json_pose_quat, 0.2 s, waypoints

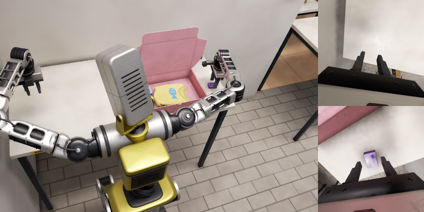R 376 -619 36, -1 0 -100, 96 -27 -1, 57. L 439 342 211, 0 0 -100, -1 -100 0, 36. Base. Camera -536 227 1196, 56 -31 -77, -38 -92 9
{"right": {"position": [0.376, -0.619, 0.036], "rotation": [0.003, -0.796, -0.606, 0.002], "gripper": 0.057}, "left": {"position": [0.439, 0.342, 0.211], "rotation": [0.000, -1.000, 0.007, 0.001], "gripper": 0.036}, "base": [0.000, 0.000, 0.000]}

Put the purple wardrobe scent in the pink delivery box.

{"right": {"position": [0.376, -0.620, 0.022], "rotation": [0.002, -0.795, -0.606, 0.002]}}
